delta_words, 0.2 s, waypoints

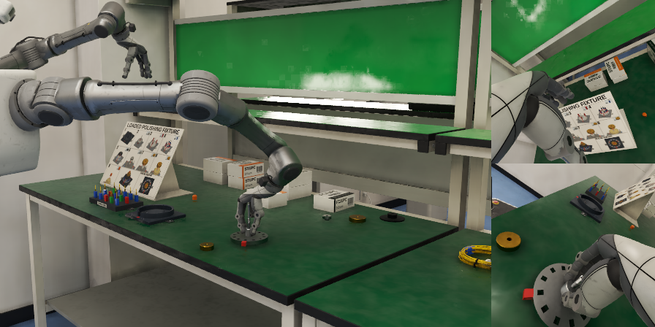R 9 478 1578, -7 99 -7, -72 0 69, 15, tips 16 34 134, 26 63 135, 7 66 135, -11 47 60. L -397 36 2065, 0 100 0, -48 0 -88, 104, tips 9 10 133, 25 -112 135, 6 -113 135, -11 -113 131. Base. Camera 515, 0 18 98, 100 0 0

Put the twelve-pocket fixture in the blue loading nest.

R left 12 up 11 away 8 cw 2 close 14t502526490i497487495m499486493r500500500 L left 1 tipaway 0
